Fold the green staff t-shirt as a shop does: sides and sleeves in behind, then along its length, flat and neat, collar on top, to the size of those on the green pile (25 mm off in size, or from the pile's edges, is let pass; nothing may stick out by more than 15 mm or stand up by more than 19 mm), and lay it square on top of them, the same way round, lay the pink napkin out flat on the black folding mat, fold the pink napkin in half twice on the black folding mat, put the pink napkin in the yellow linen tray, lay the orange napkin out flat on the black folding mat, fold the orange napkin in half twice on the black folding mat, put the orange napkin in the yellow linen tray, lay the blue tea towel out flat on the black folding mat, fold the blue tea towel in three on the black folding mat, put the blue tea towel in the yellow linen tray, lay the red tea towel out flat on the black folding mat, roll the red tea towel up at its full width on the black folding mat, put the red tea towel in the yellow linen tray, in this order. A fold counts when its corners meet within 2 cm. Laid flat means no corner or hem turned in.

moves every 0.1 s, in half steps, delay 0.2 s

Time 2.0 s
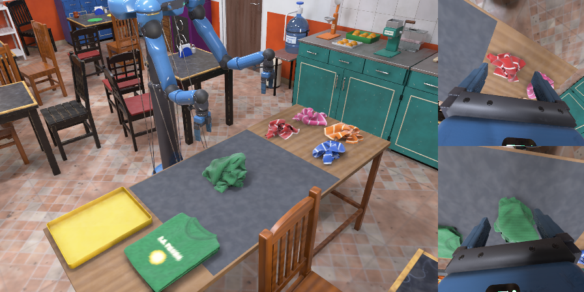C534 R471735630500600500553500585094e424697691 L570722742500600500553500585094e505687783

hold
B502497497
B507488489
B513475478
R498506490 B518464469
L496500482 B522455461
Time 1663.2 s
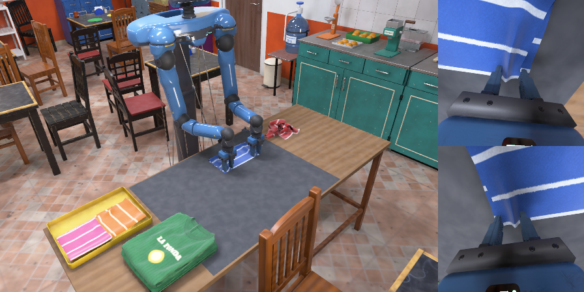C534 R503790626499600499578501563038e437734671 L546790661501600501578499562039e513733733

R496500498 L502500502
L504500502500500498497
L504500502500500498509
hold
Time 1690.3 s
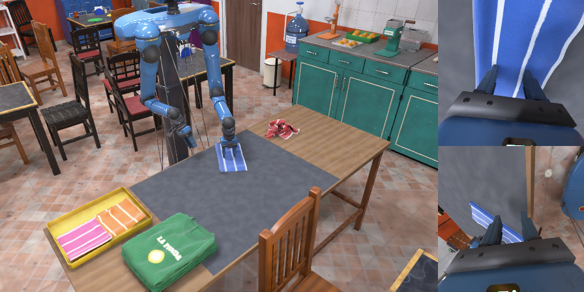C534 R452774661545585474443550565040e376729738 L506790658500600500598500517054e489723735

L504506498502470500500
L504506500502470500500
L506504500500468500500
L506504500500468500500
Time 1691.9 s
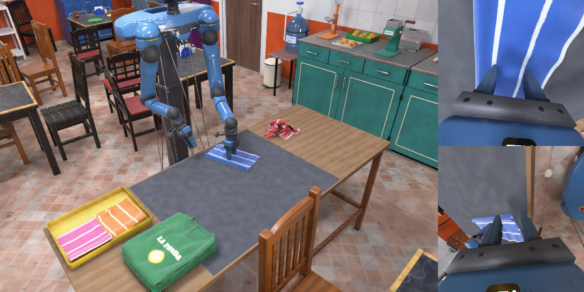C534 R452774661545585474443550565040e376729738 L509790657500600500546500589054e490722734

L502506506502470500500
L502506506500470500500
L502504506500470500500
L500504508500470500500
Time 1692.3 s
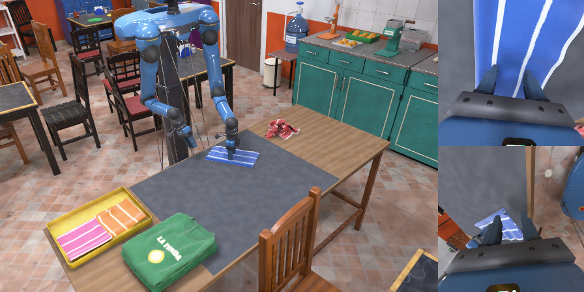C534 R452774661545585474443550565040e376729738 L510790657500600500526500597054e491722734

L500504510500472500500
L498504512500472500500
L496506514502470500500
L492506518502470502500
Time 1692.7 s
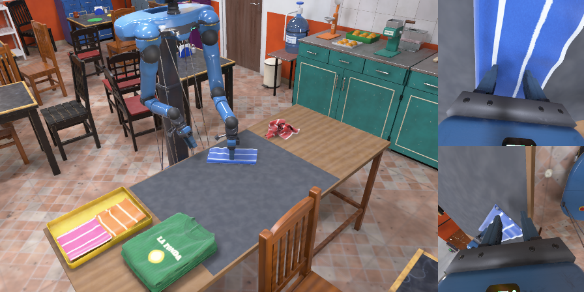C534 R452774661545585474443550565040e376729738 L510790658500600499505501600054e490723736

L490506520500470502500
L488506522500470500500
L486506524502472500500
L484506526502472500500
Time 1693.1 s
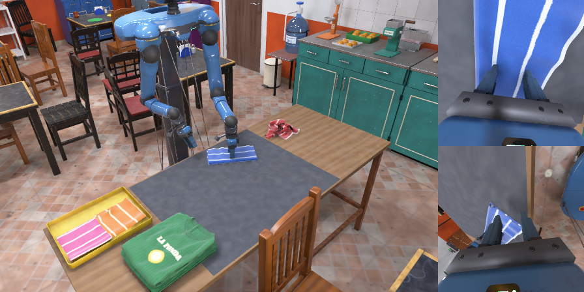C534 R452774661545585474443550565040e376729738 L509790661500600499483500598054e490725739

L484506526500470500500
L484506526500468502500
L482506528500468502500
L482506530502468500500
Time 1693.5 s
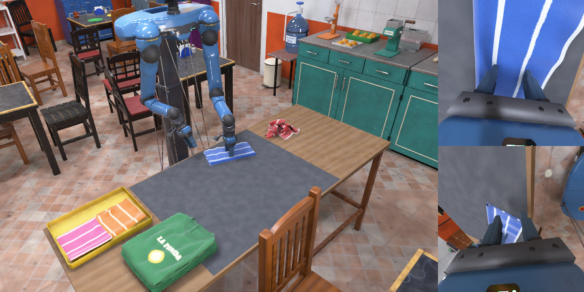C534 R452774661545585474443550565040e376729738 L505790666500600499462501592054e488728744

L479506532502468500500
L480506530500472500500
L478506530500482500500
L475506532
